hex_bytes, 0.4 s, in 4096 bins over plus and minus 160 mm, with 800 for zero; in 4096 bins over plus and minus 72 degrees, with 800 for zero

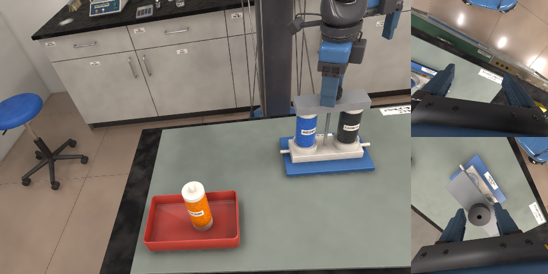R 203 392 526, 0 100 -1, 48 1 87, 57. L 362 398 738, 0 100 0, 97 0 24, 94. Camera 594, -11 67 74, 99 17 0

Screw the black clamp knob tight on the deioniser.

8057FE7FE7FF80670B658800800800800800800000
